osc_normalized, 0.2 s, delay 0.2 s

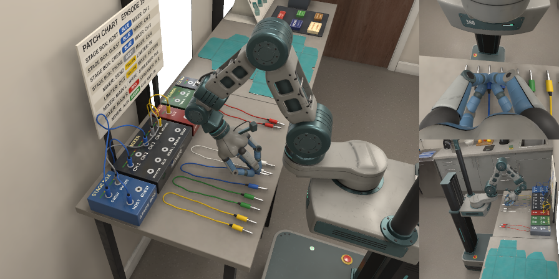R 347 54 902, -68 -6 -73, 46 75 -48, 9, tips 0 -9 157, 10 0 157, 0 19 156, -19 0 157. Base. Camera 215 845 1758, 24 -69 -68, -94 -35 2

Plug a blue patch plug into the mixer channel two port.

[0.119, 0.033, 0.100, 0.015, -0.165, -0.010, 1.00, 0.000, 0.000, 0.000, 0.000, 0.000, 0.000, 0.000, 0.000, 0.000, 0.000, 0.000, 0.000, 0.000, 0.000, 0.000]
